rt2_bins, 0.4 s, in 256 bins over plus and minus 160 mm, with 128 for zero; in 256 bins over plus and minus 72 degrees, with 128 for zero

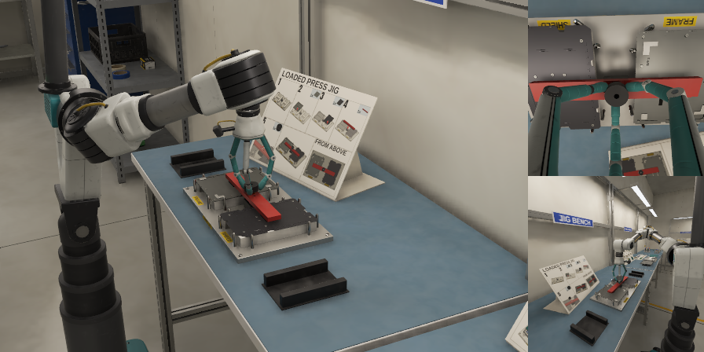R 436 -122 931, 0 1 -100, 52 85 1, 32, tips 0 -21 199, 19 13 199, -20 11 199. Base. Camera -158 -1678 1693, 34 85 -40, 92 -39 -3

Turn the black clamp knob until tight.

0 128 128 128 128 128 106 231 128 128 128 128 128 128 128 128 128 128 128 128
